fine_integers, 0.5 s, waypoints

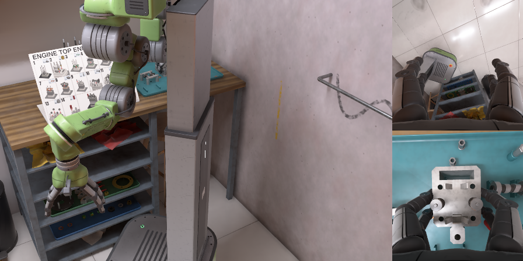R 193 -706 834, 31 -29 -91, -70 -72 0, 75, tips 19 -47 146, 18 44 146, -18 44 146, -18 -47 146. L 95 468 925, 0 0 -100, 93 37 0, 126, tips 18 74 147, 18 -74 147, -18 -74 147, -18 74 147. Base. Camera -445 1278 1782, 19 -82 -54, -97 -25 2
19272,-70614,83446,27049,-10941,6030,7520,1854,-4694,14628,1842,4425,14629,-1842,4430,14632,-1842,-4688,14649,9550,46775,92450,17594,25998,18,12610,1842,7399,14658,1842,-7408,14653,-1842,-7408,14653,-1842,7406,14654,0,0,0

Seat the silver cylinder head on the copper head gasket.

20896,-69972,87329,27974,-8321,5475,6038,1850,-1432,14032,1842,-317,13229,-1842,-263,13232,-1842,188,13337,9541,46784,92445,17591,25993,29,12610,1842,7401,14657,1842,-7408,14653,-1842,-7408,14653,-1842,7409,14653,3,-3,-2
